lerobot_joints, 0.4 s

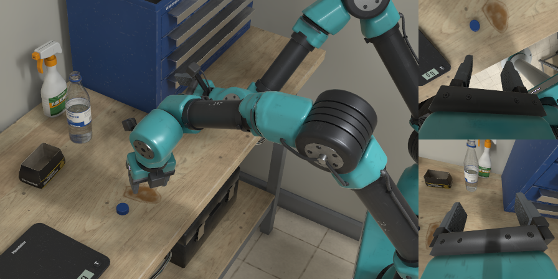R joints -20 35 119 -138 60 -59, 689 -47 203, 95 -19 -25, -9 -93 37, 94. L joints -10 28 96 -9 46 145, 650 209 157, 19 -26 -95, -76 -65 2, 56. Camera 249 1160 1172, 20 -73 -65, -95 -32 6
{"right_j1.pos": -20.0, "right_j2.pos": 34.9, "right_j3.pos": 119.2, "right_j4.pos": -138.1, "right_j5.pos": 59.8, "right_j6.pos": -59.4, "right_grip.pos": 100, "left_j1.pos": -9.9, "left_j2.pos": 27.9, "left_j3.pos": 96.5, "left_j4.pos": -9.3, "left_j5.pos": 45.9, "left_j6.pos": 144.8, "left_grip.pos": 60}

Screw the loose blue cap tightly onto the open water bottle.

{"right_j1.pos": -17.9, "right_j2.pos": 48.1, "right_j3.pos": 106.1, "right_j4.pos": -145.7, "right_j5.pos": 65.1, "right_j6.pos": -46.3, "right_grip.pos": 100, "left_j1.pos": -11.1, "left_j2.pos": 38.4, "left_j3.pos": 92.4, "left_j4.pos": -26.4, "left_j5.pos": 45.9, "left_j6.pos": 146.1, "left_grip.pos": 60}
